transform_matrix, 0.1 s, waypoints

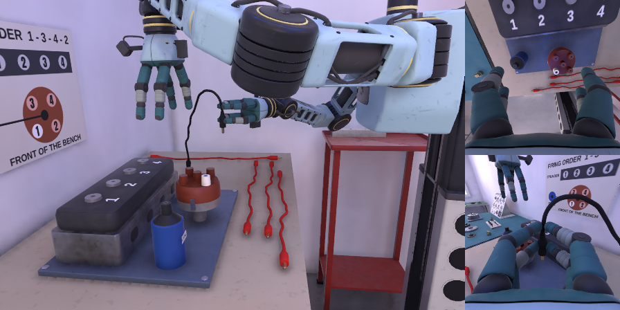R 459 28 239, 60 80 0, 80 -60 0, 3, tips 19 -8 132, 19 11 131, -19 12 130, -19 -13 130. L 504 269 286, 0 0 -100, 0 -100 0, 112, tips 19 66 131, 19 -66 131, -19 -66 131, -19 66 131. Base. Camera 213 836 366, 26 -92 -28, -96 -26 -2
right matrix: -0.001 0.798 0.603 0.459 -0.002 -0.603 0.798 0.028 1.000 0.000 0.002 0.239; gripper: 0.003; thumb: 0.019 -0.008 0.132; index: 0.019 0.011 0.131; middle: -0.019 0.012 0.130; ring: -0.019 -0.013 0.130
left matrix: 1.000 0.000 -0.002 0.504 0.000 -1.000 -0.001 0.269 -0.002 0.001 -1.000 0.286; gripper: 0.112; thumb: 0.019 0.066 0.131; index: 0.019 -0.066 0.131; middle: -0.019 -0.066 0.131; ring: -0.019 0.066 0.131
base: 0.000 0.000 0.000

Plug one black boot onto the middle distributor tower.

right matrix: 0.005 0.798 0.602 0.459 0.000 -0.602 0.798 0.028 1.000 -0.004 -0.003 0.238; gripper: 0.000; thumb: 0.019 0.019 0.115; index: 0.019 -0.027 0.104; middle: -0.019 -0.023 0.107; ring: -0.019 0.023 0.107
left matrix: 1.000 0.000 -0.002 0.504 0.000 -1.000 -0.001 0.268 -0.002 0.001 -1.000 0.286
base: 0.004 0.027 0.000
